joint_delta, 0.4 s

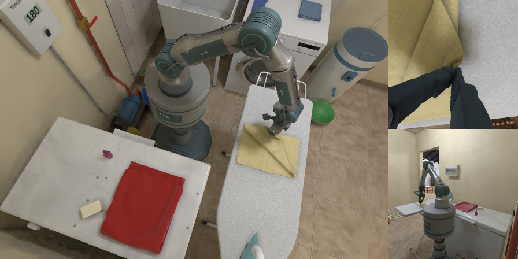R joints -82 43 105 11 32 0, 77 544 81, -10 3 -99, -95 30 10, 0. Torso joints 280. Camera 620 270 1092, -38 -10 -92, -31 95 2

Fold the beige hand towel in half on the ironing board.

R481479492387536613499
